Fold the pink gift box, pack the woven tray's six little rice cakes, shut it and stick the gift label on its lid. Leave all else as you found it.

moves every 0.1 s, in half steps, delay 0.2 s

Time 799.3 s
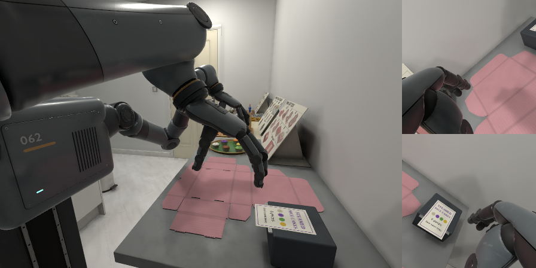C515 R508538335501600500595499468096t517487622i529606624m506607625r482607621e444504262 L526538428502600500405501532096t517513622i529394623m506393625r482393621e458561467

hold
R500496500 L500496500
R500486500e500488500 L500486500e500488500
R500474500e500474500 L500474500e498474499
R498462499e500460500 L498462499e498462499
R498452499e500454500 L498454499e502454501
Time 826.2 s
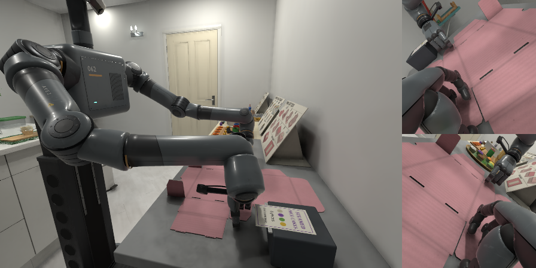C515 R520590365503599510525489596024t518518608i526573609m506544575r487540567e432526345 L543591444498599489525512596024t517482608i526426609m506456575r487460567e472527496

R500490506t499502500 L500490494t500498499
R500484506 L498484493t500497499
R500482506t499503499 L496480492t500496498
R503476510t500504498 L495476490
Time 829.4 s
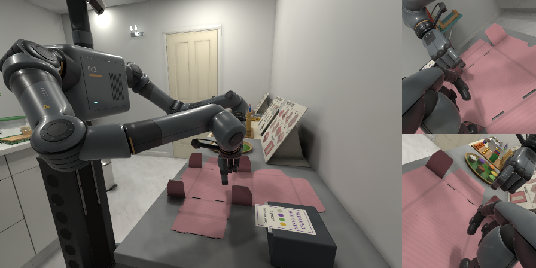C515 R515577391500600501526499597023t517519608i526573609m506544575r487540566e428528342 L532570442499599488526512596022t518480608i526427609m506456575r487460567e464533509

R496536501 L478540577
R498528499 L483546570
R500524500 L488546564
R500522500498500499500 L491536550
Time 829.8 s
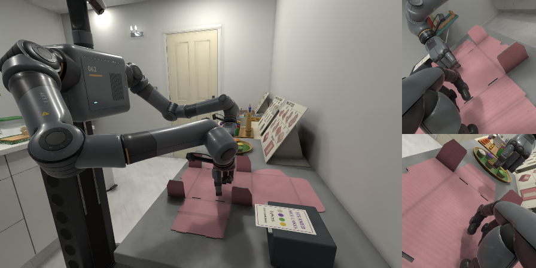C515 R511587392500600501526499597023t517519607i526573609m506544575r487540566e425532344 L526576460498599488526512596022t518480608i526427609m506456575r487460567e455536521

R498520499 L493524531
R499518497i500501501 L498512516502500501500
Rt500500501
Ri500501502
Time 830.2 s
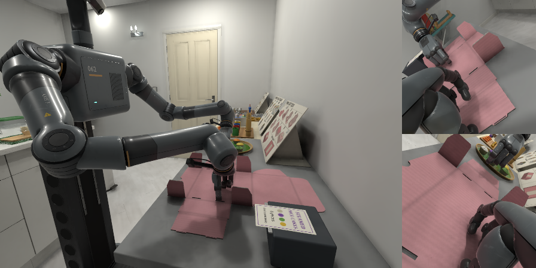C515 R511591393501600501526499597023t517519607i526573608m506544575r487540566e425533345 L523583471498599488526512596022t518480608i526427609m506456575r487460567e451537525

Rt500500502 L503502499
L503504499
Ri500502503 L502518494
L503530491
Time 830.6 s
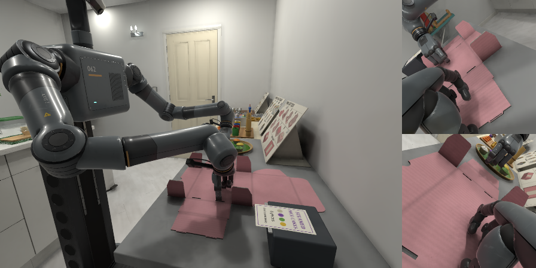C515 R511591393501600501526499597023t517519607i526573608m506544575r487540566e425533345 L523584472498599488526512596022t518480608i526427609m506456575r487460567e451537525

L503532491
L502524494
Rt499499502 L501518496
Ri500503503 L501512496
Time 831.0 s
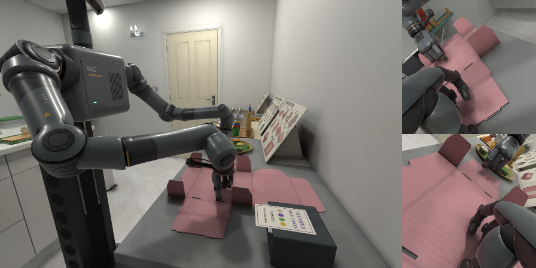C515 R511591393501600501526499597023t517519607i526573608m506544575r487540566e426533345 L523589471498599488526512596022t518480608i526427609m506456575r487460567e451538523

L501506492
L500506489
L498506487t499501500
Ri500504503 L499504485
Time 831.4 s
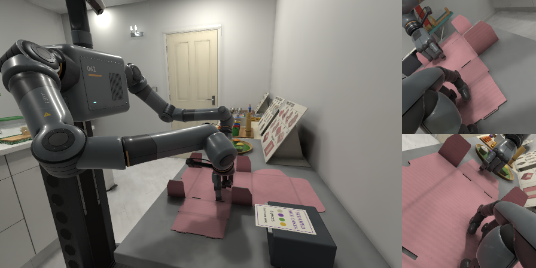C515 R511590393501600501526499597023t517519607i526573608m506544575r487540566e426533345 L523591470498599489526512596022t518480607i526427609m506456575r487460567e451538523

hold
Rt499499502 L500506489
Ri500505503 Lt499498500
hold
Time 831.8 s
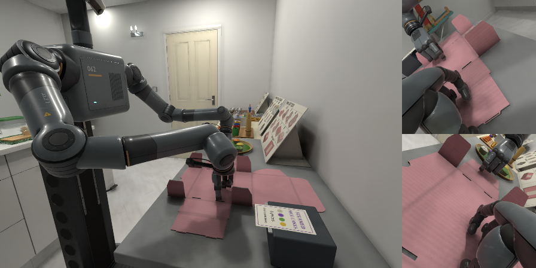C515 R511590393501600501526499597023t517519608i526572609m506544575r487540566e426533345 L523591468498599489525511596025t517483608i526427609m506456575r487460567e450539522

L501504492t499497500
Ri500506503 L501498492
L501490492t499496499
L502480490
L500474489t500495498
Ri500507503 L501470485
